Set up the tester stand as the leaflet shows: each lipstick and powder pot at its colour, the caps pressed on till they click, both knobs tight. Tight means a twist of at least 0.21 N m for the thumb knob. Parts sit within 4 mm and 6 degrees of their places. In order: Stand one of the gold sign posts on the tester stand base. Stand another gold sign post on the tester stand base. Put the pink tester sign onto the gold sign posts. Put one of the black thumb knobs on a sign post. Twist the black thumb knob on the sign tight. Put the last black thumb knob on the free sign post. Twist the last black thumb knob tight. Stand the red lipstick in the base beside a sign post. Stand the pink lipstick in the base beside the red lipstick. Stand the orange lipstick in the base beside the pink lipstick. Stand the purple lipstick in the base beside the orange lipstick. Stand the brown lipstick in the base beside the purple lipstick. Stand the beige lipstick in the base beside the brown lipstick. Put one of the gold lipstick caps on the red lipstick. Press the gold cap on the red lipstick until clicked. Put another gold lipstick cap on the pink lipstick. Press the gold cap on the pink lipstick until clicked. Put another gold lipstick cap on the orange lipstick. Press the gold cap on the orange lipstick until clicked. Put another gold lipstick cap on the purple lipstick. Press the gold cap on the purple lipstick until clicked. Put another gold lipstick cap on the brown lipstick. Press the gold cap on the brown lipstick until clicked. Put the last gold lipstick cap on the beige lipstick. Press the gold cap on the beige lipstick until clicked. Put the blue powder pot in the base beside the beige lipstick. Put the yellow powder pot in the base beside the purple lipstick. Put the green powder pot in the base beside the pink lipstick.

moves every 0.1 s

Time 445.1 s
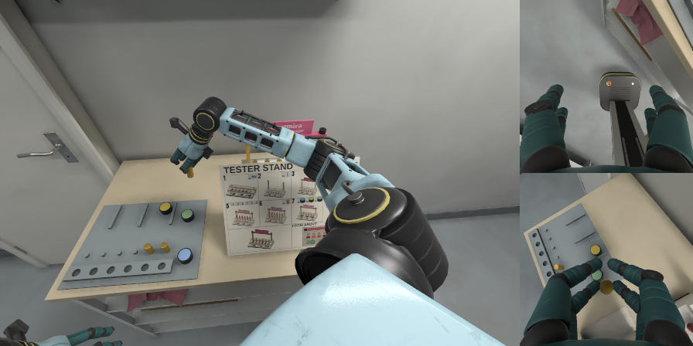C545 R444612373447584513542513590006t519487630i519509629m481516631r481484631e542584340 L414639253500600500563500577112t519566631i519434631m481434631r481566631e400588177 E450545

R559493541497519501500
R561499538498520502500
R563504535498521502500e548473494
R564508531498521501500
R566511528498520500500
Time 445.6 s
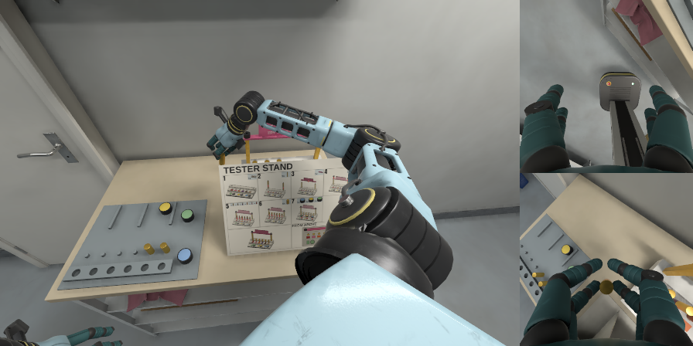C545 R469613389450583525565517574006t519487630i519509629m481516631r481484631e562575338 L414640253500600500563500577112t519566631i519434631m481434631r481566631e400588177 E450545

R566513524499519500500
R566514521499518499500
R566515517500516498500
R567516513500515497500
R569518510500513496500
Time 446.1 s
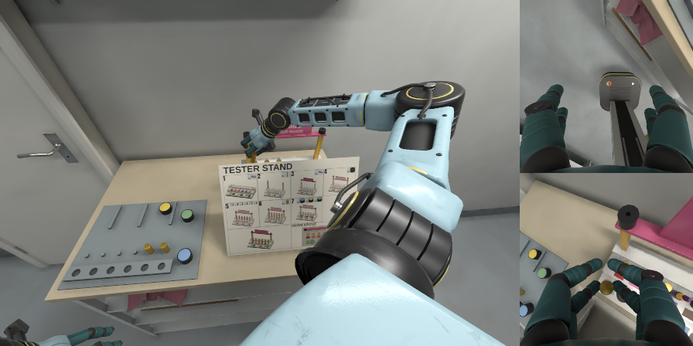C545 R497620397458584535581517556006t519487630i519509629m481516631r481484631e575549333 L414640253500600500563500577112t519566631i519434631m481434631r481566631e400588177 E450545

R570519508500513495500
R569520510501512494500
R567520513502512493500
R560518519504511492500
R551515523505510492500
